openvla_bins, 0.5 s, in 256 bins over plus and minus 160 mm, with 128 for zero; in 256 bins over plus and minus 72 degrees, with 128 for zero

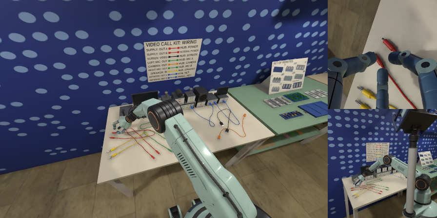R -344 150 809, -72 53 45, 70 49 52, 20, tips 0 -18 147, 16 10 147, -16 10 147. Base. Head -14 44. Camera 731, 0 -72 -69

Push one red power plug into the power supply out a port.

111 145 151 129 128 129 37 128 128 128 128 128 128 128 128 128 128 128 128 128 128
